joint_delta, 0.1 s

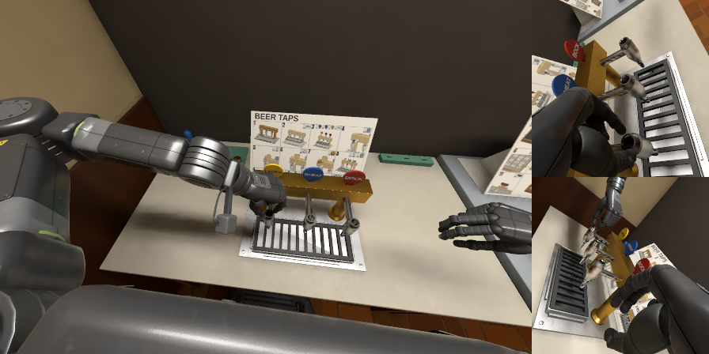R joints 106 114 -109 112 143 -72 -83, 251 -387 222, 14 38 -91, 31 86 40, 26, tips 15 26 124, 24 67 126, 7 68 126, -10 40 66, -21 39 60. L joints 93 43 -96 139 67 -53 33, 279 26 199, 0 0 -100, -34 94 0, 11, tips 16 -29 125, 15 -65 126, 7 -45 71, -10 -41 63, -22 -40 56. Torso joints 313. Base. Head 7 52. Camera 77 7 616, 59 7 -80, 12 -99 0

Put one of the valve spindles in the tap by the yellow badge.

R500500500500500500500501t500499500i500499500m500500500r500500500l500500500 L500500500500500501500501t499500500i500500500m499501503r500501503l501501503 B500500500 E499500
